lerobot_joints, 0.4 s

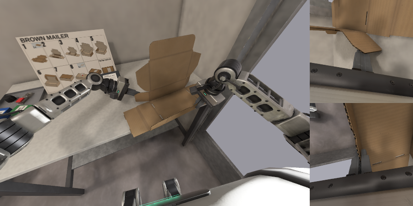R joints 23 55 -20 122 -120 101 -68, 395 -286 900, 20 7 -98, 94 28 21, 3. L joints 61 25 -68 69 112 -54 25, 538 -12 897, 4 -84 -55, -3 54 -84, 0. Torso joints 407. Base. Head -12 48. Camera 117 -16 1279, 66 -14 -74, -21 -98 0
{"right_j1.pos": 22.8, "right_j2.pos": 54.5, "right_j3.pos": -20.0, "right_j4.pos": 122.1, "right_j5.pos": -119.8, "right_j6.pos": 100.8, "right_j7.pos": -67.7, "right_grip.pos": 2, "left_j1.pos": 60.6, "left_j2.pos": 25.0, "left_j3.pos": -68.4, "left_j4.pos": 69.1, "left_j5.pos": 112.2, "left_j6.pos": -54.0, "left_j7.pos": 24.7, "left_grip.pos": 0, "t1.pos": 407.3, "forward.pos": 0.0, "left.pos": 0.0, "turn_left.pos": 0.0, "pan.pos": -12.0, "tilt.pos": 47.9}

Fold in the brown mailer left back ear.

{"right_j1.pos": 23.2, "right_j2.pos": 54.4, "right_j3.pos": -20.3, "right_j4.pos": 122.1, "right_j5.pos": -120.0, "right_j6.pos": 101.2, "right_j7.pos": -67.6, "right_grip.pos": 0, "left_j1.pos": 59.7, "left_j2.pos": 31.1, "left_j3.pos": -71.8, "left_j4.pos": 80.3, "left_j5.pos": 109.1, "left_j6.pos": -45.8, "left_j7.pos": 33.4, "left_grip.pos": 0, "t1.pos": 406.7, "forward.pos": 0.0, "left.pos": 0.0, "turn_left.pos": 0.0, "pan.pos": -12.0, "tilt.pos": 47.9}
